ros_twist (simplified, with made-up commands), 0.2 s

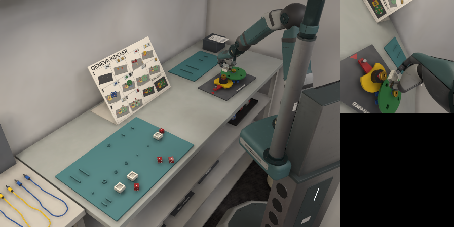R 579 -21 119, 14 -33 -93, 91 41 -1, 13, tips 15 28 124, 15 67 125, 6 45 63. Base. Camera -681 885 960, 73 -33 -60, -42 -91 -1

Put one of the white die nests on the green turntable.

twist: {linear: {x: 0.071, y: -0.114, z: -0.102}, angular: {x: 0.01, y: -0.01, z: -0.20}}
gripper: {position: 0.000}
thumb: {thumb_x: 0.000, thumb_y: 0.000, thumb_z: 0.000}
index: {index_x: 0.000, index_y: 0.000, index_z: 0.000}
middle: {middle_x: 0.000, middle_y: 0.000, middle_z: 0.000}
cmd_vel: {linear: {x: 0.000, y: 0.000}, angular: {z: 0.00}}
